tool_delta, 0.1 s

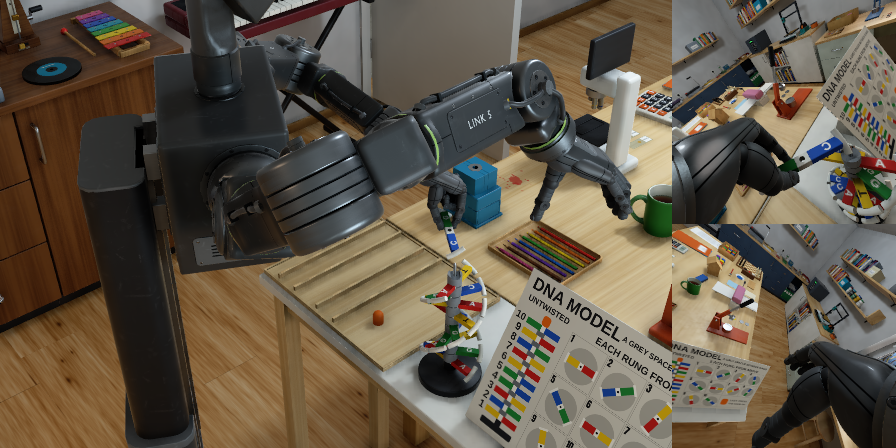R 271 659 937, 0 100 0, 98 0 18, 81, tips 13 -10 103, 18 89 104, 3 89 105, -11 90 102, -24 88 86. L 167 971 1346, 3 98 -22, -99 0 -15, 4, tips 13 -26 105, 13 -47 105, 6 -38 52, -8 -35 47, -18 -35 43. Base. Camera 1266, -2 58 81, 100 4 0

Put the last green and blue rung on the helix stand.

R499501500 L556501517498500509496t502487496i502512495m500500501r500501501l500500500 B500500500
